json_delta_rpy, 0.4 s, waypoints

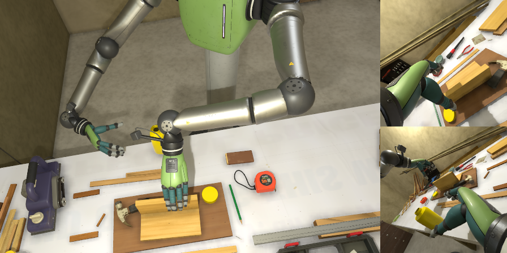R 541 -151 125, -62 76 -21, 78 63 0, 96, tips 15 -13 123, 21 105 124, 4 106 125, -12 107 122, -28 104 102. L 641 161 192, 5 4 -100, -86 -50 -6, 96, tips 15 12 123, 21 -106 124, 4 -106 125, -13 -107 121, -28 -104 102. Camera 879 439 1019, -46 -35 -82, -51 86 -7

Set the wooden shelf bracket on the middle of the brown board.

{"right": {"position": {"x": -0.1, "y": 0.1, "z": 0.0}, "thumb": {"thumb_x": 0.3, "thumb_y": -0.6, "thumb_z": -0.4}, "index": {"index_x": -0.1, "index_y": 0.0, "index_z": 0.2}, "middle": {"middle_x": 0.1, "middle_y": -0.5, "middle_z": -0.1}, "ring": {"ring_x": 0.1, "ring_y": -0.3, "ring_z": -0.7}, "little": {"little_x": 0.7, "little_y": -0.6, "little_z": 0.2}}, "left": {"position": {"x": -80.9, "y": 95.5, "z": 49.3}, "rotation": {"roll": -1.9, "pitch": 2.1, "yaw": -10.7}, "thumb": {"thumb_x": -0.1, "thumb_y": 0.3, "thumb_z": 0.6}, "index": {"index_x": -0.1, "index_y": 0.0, "index_z": 0.1}, "middle": {"middle_x": 0.1, "middle_y": -0.2, "middle_z": 0.0}, "ring": {"ring_x": 0.1, "ring_y": 0.0, "ring_z": 0.0}, "little": {"little_x": 0.2, "little_y": -0.1, "little_z": 0.1}}}
